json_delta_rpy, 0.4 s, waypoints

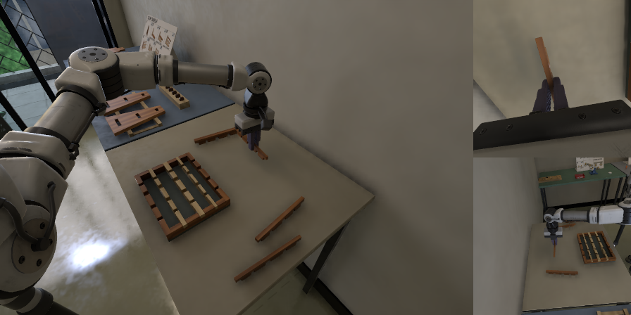R 790 139 74, 0 0 -100, -99 15 0, 7. Base. Camera 391 -282 542, 46 59 -67, 78 -62 -1

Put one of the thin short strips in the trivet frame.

{"arm": {"position": {"x": -93.3, "y": 34.2, "z": 0.5}, "rotation": {"roll": 0.0, "pitch": 0.5, "yaw": -28.5}, "grip": 0.00}}
